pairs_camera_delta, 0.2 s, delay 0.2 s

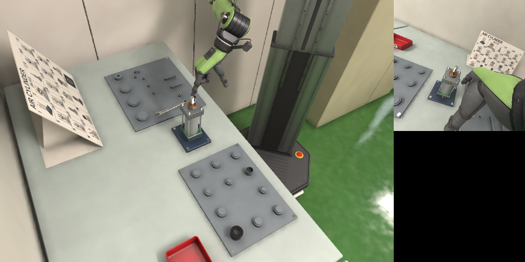R 42 -142 1050, 8 74 67, -94 29 -20, 72, tips 16 -12 123, 15 105 124, 6 44 74, -10 41 66. Base. Camera 881, 3 -64 -77

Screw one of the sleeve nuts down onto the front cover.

position x=+4 y=-1 z=-7 rotation rx=-0.2 ry=+0.1 rz=-0.1 grip=-1 thumb thumb_x=+0 thumb_y=+0 thumb_z=+0 index index_x=+0 index_y=+1 index_z=+0 middle middle_x=+0 middle_y=+0 middle_z=+0 ring ring_x=+0 ring_y=+0 ring_z=-1 | base forward=+0 left=+0 turn_left=+0.0
